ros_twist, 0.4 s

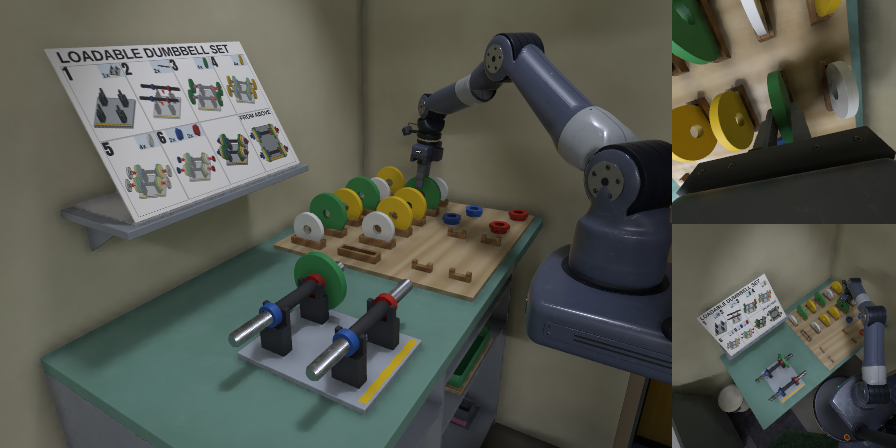R 587 -381 107, 12 0 -99, 0 -100 0, 20. Base. Camera 29 863 517, 53 -76 -37, -83 -56 -3

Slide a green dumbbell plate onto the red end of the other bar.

twist: {linear: {x: 0.000, y: -0.001, z: 0.015}, angular: {x: 0.00, y: 0.00, z: 0.00}}
gripper: {position: 0.001}
cmd_vel: {linear: {x: 0.000, y: 0.000}, angular: {z: 0.000}}
